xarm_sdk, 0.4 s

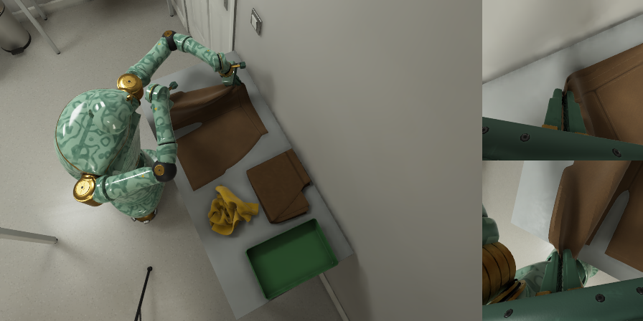R 278 201 1000, -21 27 -94, 93 -26 -28, 4. L 586 465 903, 44 18 -88, 5 -98 -18, 5. Base. Camera 692 -408 2224, -1 33 -94, 98 20 6
right.set_servo_cartesian([278.3, 200.7, 1000.5, -163.5, -11.3, 71.3])
right.set_gripper_position(33)
left.set_servo_cartesian([585.9, 465.2, 903.4, -168.7, -26.5, -2.0])
left.set_gripper_position(40)
base.move(0.0, 0.0, 0.0)

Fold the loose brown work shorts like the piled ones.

right.set_servo_cartesian([317.1, 160.3, 1005.1, -159.9, -13.3, 70.4])
right.set_gripper_position(23)
left.set_servo_cartesian([609.6, 442.8, 910.9, -165.7, -23.4, -1.1])
left.set_gripper_position(21)
base.move(0.1, -0.1, 0.0)
